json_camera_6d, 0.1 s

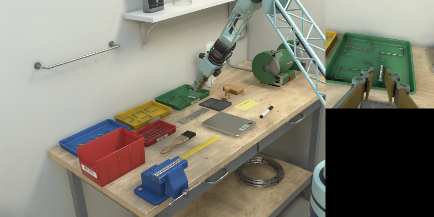R 184 -109 2135, -37 60 71, 69 -34 64, 31. Base. Camera 873, -7 -91 -42
{"arm": {"position": [0.184, -0.109, 2.135], "rotation": [-0.626, -0.723, 0.291, 0.689, -0.337, 0.642], "gripper": 0.031}, "base": [0.000, 0.000, 0.000]}

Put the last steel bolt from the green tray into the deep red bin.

{"arm": {"position": [0.187, -0.108, 2.140], "rotation": [-0.618, -0.731, 0.289, 0.699, -0.343, 0.628], "gripper": 0.031}, "base": [0.000, 0.000, 0.000]}
